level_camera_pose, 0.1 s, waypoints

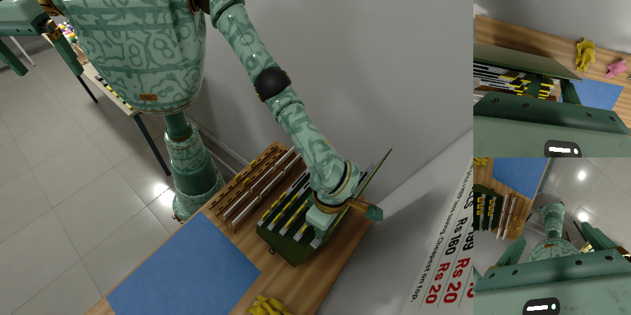R -388 244 399, 0 100 0, -100 0 3, 110. L 209 567 172, 18 97 -17, -70 0 -72, 35. Base. Camera 959, -3 82 57, 100 3 0
R403561350500600500400500503110 L552642293518597483430500428035 B500500500

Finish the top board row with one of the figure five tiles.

L552642293517597484431500428025
